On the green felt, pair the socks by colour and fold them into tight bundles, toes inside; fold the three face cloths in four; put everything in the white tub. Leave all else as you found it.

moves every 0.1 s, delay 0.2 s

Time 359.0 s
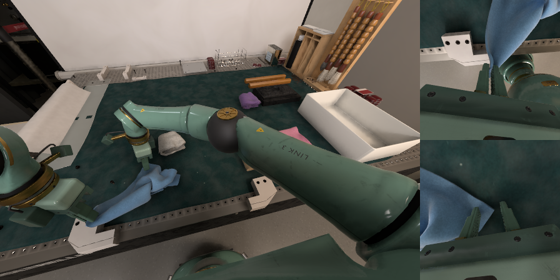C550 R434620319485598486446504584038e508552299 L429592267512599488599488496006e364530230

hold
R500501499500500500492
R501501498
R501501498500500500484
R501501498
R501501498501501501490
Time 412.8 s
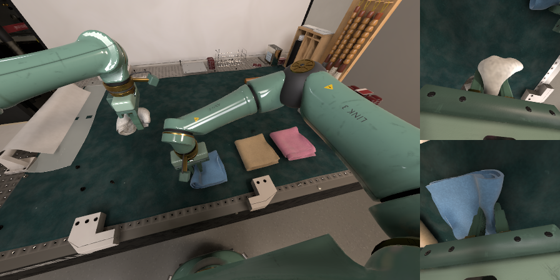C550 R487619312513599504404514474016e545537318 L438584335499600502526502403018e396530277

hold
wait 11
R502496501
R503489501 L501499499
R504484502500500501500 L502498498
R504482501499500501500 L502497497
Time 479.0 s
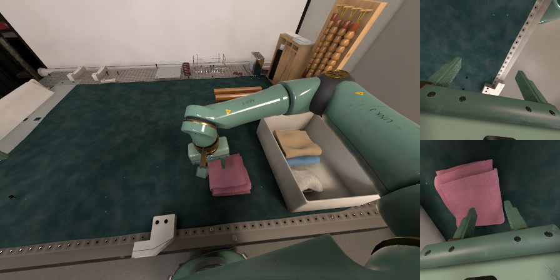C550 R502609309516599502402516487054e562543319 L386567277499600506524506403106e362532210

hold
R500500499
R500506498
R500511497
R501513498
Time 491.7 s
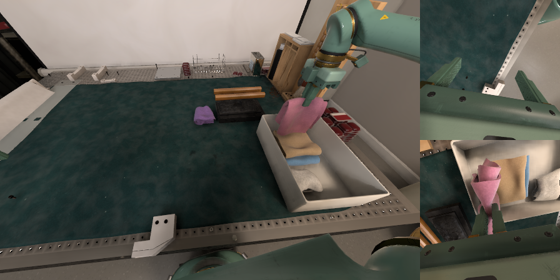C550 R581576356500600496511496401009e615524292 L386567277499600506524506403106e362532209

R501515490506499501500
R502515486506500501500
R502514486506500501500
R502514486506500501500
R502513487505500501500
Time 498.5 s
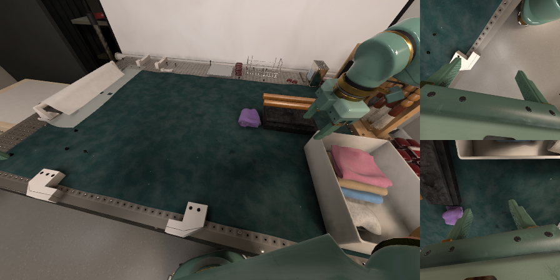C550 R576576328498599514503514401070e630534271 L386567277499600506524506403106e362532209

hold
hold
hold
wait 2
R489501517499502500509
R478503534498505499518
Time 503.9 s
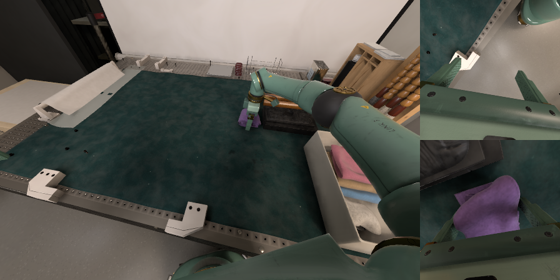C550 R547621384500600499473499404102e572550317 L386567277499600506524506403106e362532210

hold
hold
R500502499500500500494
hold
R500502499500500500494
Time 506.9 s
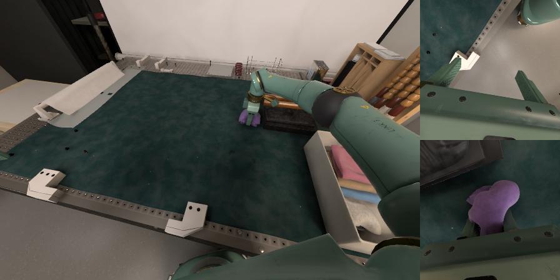C550 R547621384500600499473499404034e572551317 L386567277499600506524506403106e362532210

hold
R500502500500500500494
hold
R500502500500500500494
hold
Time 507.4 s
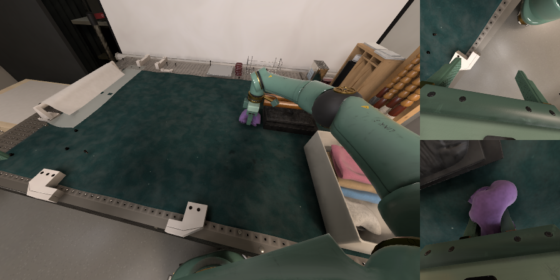C550 R547621384500600499473499404028e572551317 L386567277499600506524506403106e362532210

hold
hold
R500502500500500500494
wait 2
R500498500
R499492500500500500494
R498485500
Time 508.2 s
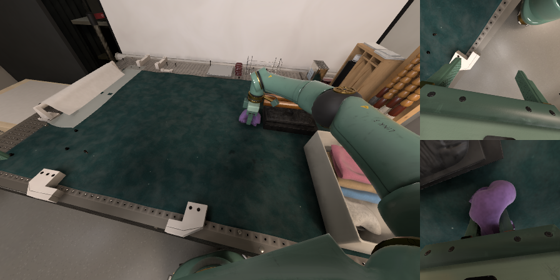C550 R547621384500600499473499404025e572550317 L386567277499600506524506403106e362532210

R498481499
R499480497
R500480497500500500494
R500479496
R499477495500500500504
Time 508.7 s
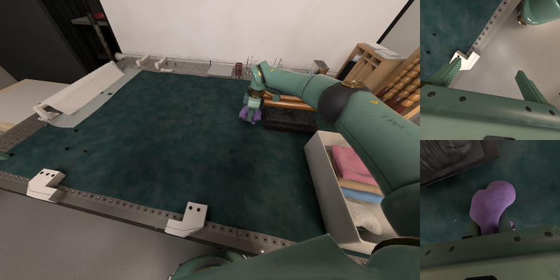C550 R546613383500600499473499404022e575545317 L386567277499600506524506403106e362532210

R499475493
R500474492
R501481494
R501491497
hold
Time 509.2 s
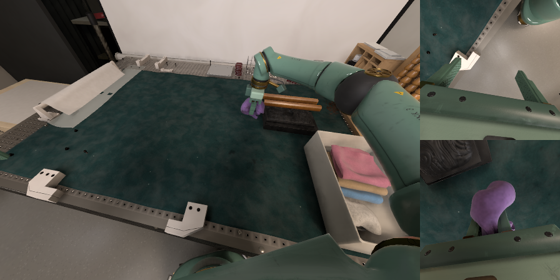C550 R546601380500600500473500404021e580539316 L386567277499600506524506403106e362532210

R500500500
hold
R501499499
R504491493
R509481484
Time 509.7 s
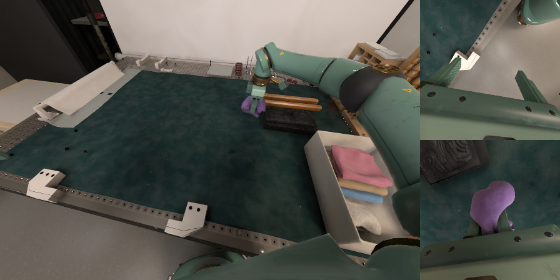C550 R546600380500600499473499404021e580538316 L386567277499600506524506403106e362532210

R513475479
R515474477499499500500
R515476477
R516478476
R517481476
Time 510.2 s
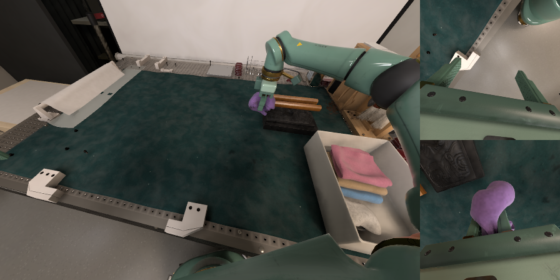C550 R552589370500600500474500404021e594532310 L386567277499600506524506403106e362532210

R518483476
R519485475499499500500
R519488474
R519492473
R520495472
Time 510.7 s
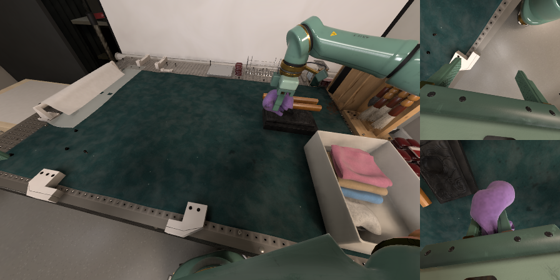C550 R561581358500600500475500403021e607529301 L386567277499600506524506403106e362532210

R522497471499499500500
R523497470
R524498470500499500500
R525498469
R527498468499499500500
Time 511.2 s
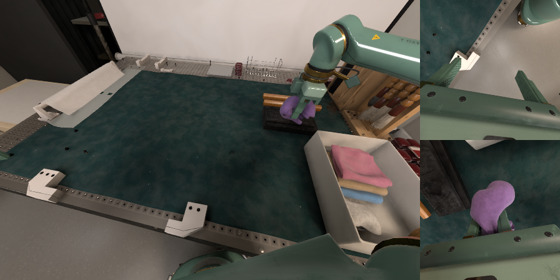C550 R573579343500600500476500403021e620530288 L386567277499600506524506403106e362532210

R528498468
R529498468499499500500
R529498467
R529499467
R528500467
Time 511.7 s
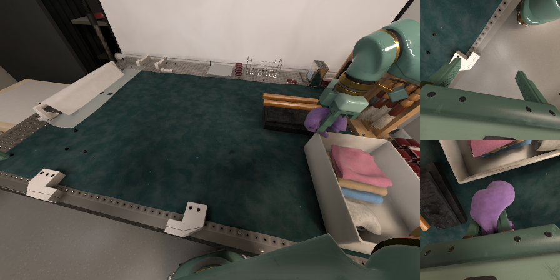C550 R587578327500600500477500403021e631535269 L386567277499600506524506403106e362532210

R526500468499499500500
R525500469
R524500470e503514464
R523499471499499500500e502514466
R522499472
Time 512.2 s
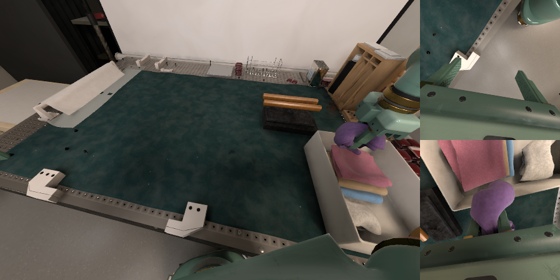C550 R601578311499600500478500403021e635542249 L386567277499600506524506403106e362532210

R521499473
R520500473500499499500
R519500473e496496466
R518501473
R518502474
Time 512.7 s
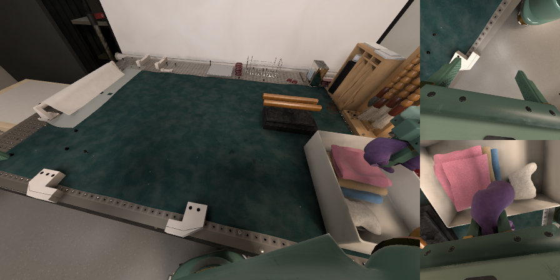C550 R611578297500600500479500402021e635545231 L386567277499600506524506403106e362532210

R518503476499499500500
R517503476
R516503476e491503473
R515503476
R515504477500499500500
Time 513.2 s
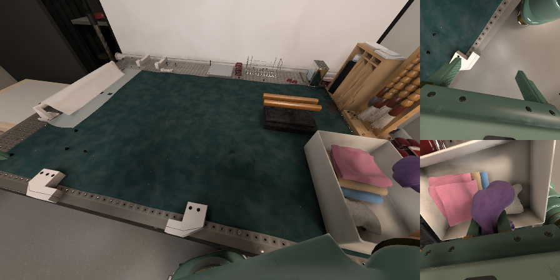C550 R620580284500600499480499402021e631544214 L386567277499600506524506403106e362532210

R514505477
R513505478
R513505479
R510503486
hold
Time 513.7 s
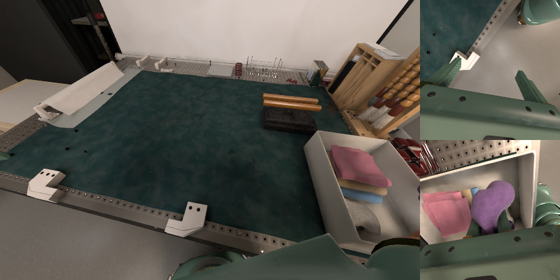C550 R628583273500600499481499402021e625544202 L386567277499600506524506403106e362532210

R501500499
hold
hold
R501507498e498508498
R502516496
R503521495
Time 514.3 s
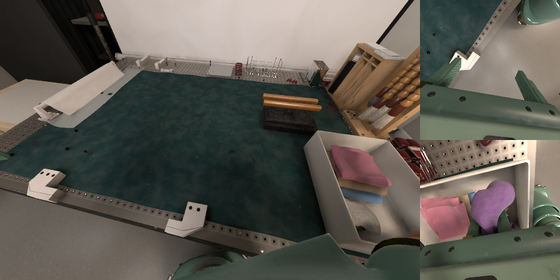C550 R629583271500600499481499402021e624545200 L386567277499600506524506403106e362532210

R503522494
R502521495
R502520497e495513496
R502520498e496510497
R502520499e498502498
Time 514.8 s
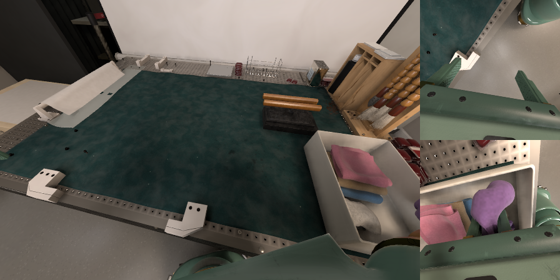C550 R630594268500600499481499402021e621550197 L386567277499600506524506403106e362532210

R501521499e499496497
R501521499e500494499
R501520500e500496498
R500519500e501495500
R500517500e502493501
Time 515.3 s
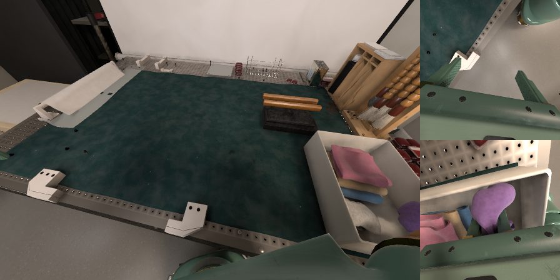C550 R631605268500600499481499402021e621549196 L386567277499600506524506403106e362532210

R501517500e502495501
R501515500e502496502
R499514501e502497502
R497513501e502498502
R496512500e502499503
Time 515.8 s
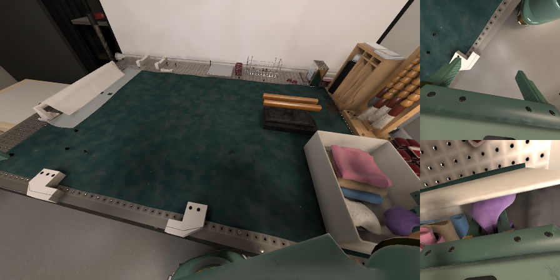C550 R631615268500600499481499402021e622547197 L386567277499600506524506403106e362532210

R497507500e501499501
hold
hold
hold
R498502499500499500514
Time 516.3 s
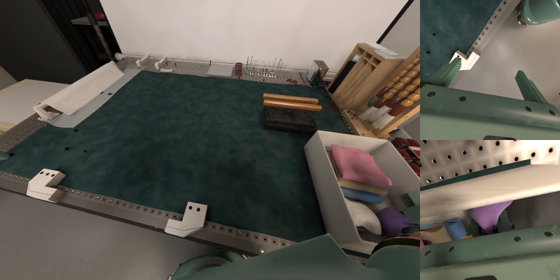C550 R630618268500600499481499402021e622546198 L386567277499600506524506403106e362532210

R497502499500499500513e501495500
R498502500e502495502
R500500500500500500509
R500500500
hold
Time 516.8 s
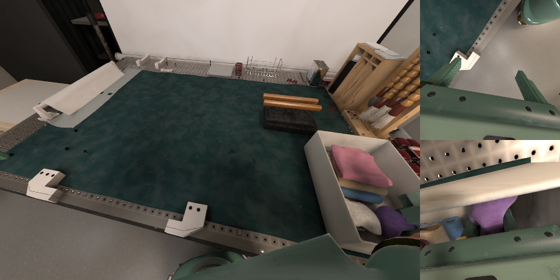C550 R629619268500600499482499402034e623545198 L386567277499600506524506403106e362532210

R500500500
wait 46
R500500500500500500507
hold
hold
hold
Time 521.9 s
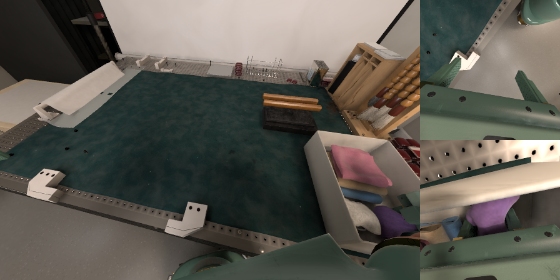C550 R629619268500600499482499402051e623545198 L386567277499600506524506403106e362532210

R500500499500500500509
hold
R500500500500500500510
hold
R500499500501500500510e501494502
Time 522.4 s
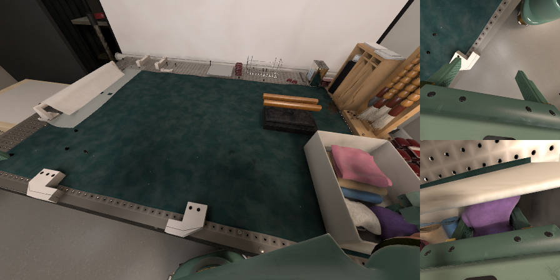C550 R629619268500600499482499402070e623545198 L386567277499600506524506403106e362532210

Re501492501
R500499500500500500510
R500499500e502492501
R500499499500500500510e502490502
Re502490502
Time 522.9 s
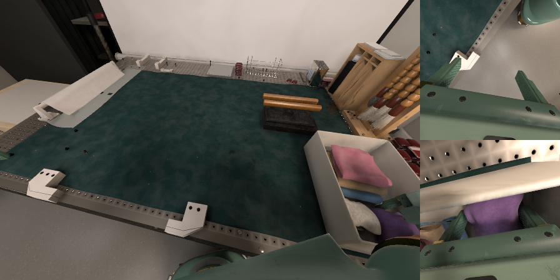C550 R629619268500600499482499402090e623542199 L386567277499600506524506403106e362532210

hold
R500499500
hold
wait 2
R500493500
R500485500
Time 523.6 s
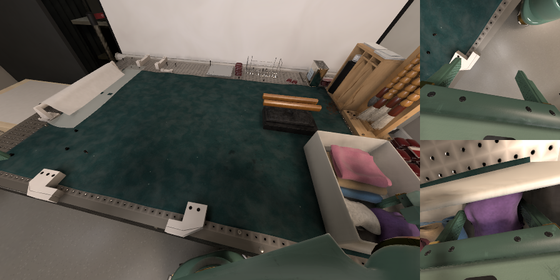C550 R629619268500600499482499402100e624540200 L386567277499600506524506403106e362532210

R500481500
R501481499
R501480500
R501479500
R500478500
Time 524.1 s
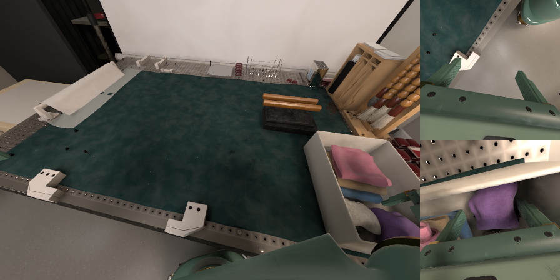C550 R629611268500600499482499402100e623535199 L386567277499600506524506403106e362532210

R500478500e497492497
R498477501e497494497
R496476502
R494475503
R492474504
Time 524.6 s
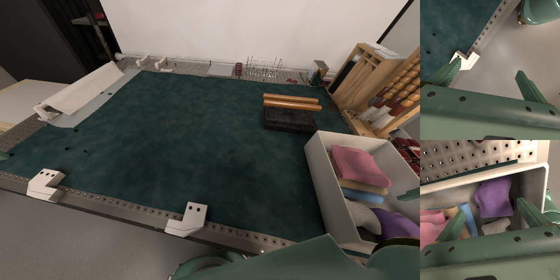C550 R629599269500600499482499402100e622529197 L386567277499600506524506403106e362532210

R491472506
R489471507e502493504
R488470508e503494506
R489472508
R492482505
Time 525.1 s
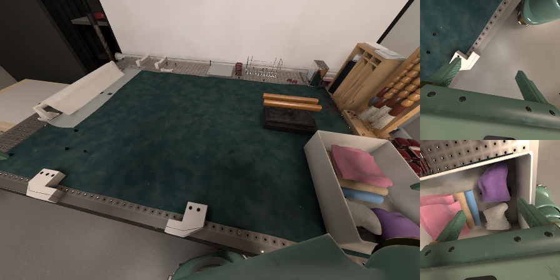C550 R624584272500600499482499402100e622524199 L386567277499600506524506403106e362532210

hold
hold
hold
hold
hold
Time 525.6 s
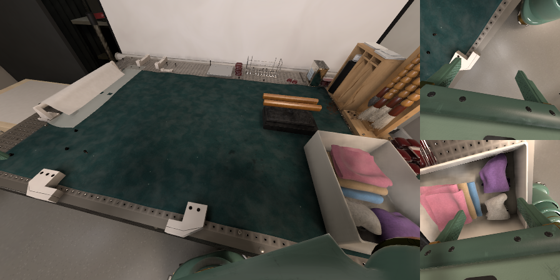C550 R621578273500600499482499402100e623523200 L386567277499600506524506403106e362532210

R489495507500501500505
R477490514500502500503
R471489519500502500500
R470490520500502500500e516506528
R470491519e516507531
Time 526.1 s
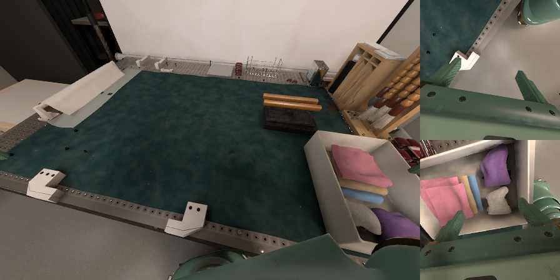C550 R614575278500600499480499402103e626522206 L386567277499600506524506403106e362532210

R471491519500502501504
R471491518500502501500
R471491518
R471491518500502500500
R473491517
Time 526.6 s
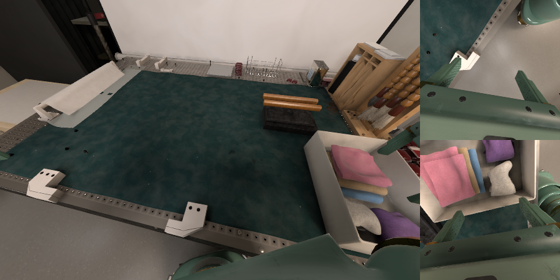C550 R598570288500600499477499403107e633525225 L386567277499600506524506403106e362532210

R482494511
R493497504501500501500
hold
hold
hold
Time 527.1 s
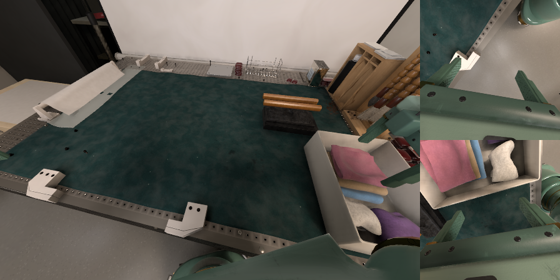C550 R591568293500600500475499403107e635526236 L386567277499600506524506403106e362532210

hold
hold
hold
hold
hold
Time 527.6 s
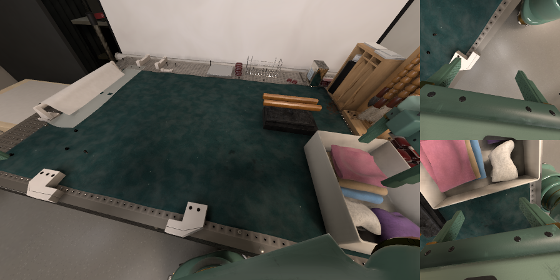C550 R591568293500600500475499403107e635526236 L386567277499600506524506403106e362532210

hold
hold
hold
hold
hold
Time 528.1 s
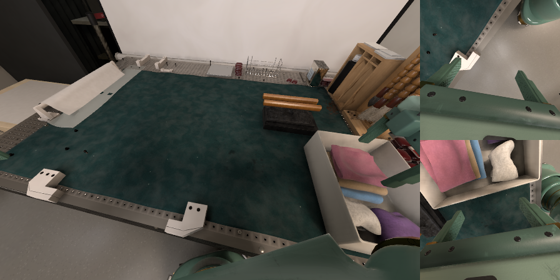C550 R591568293500600500475499403107e635526236 L386567277499600506524506403106e362532210

done
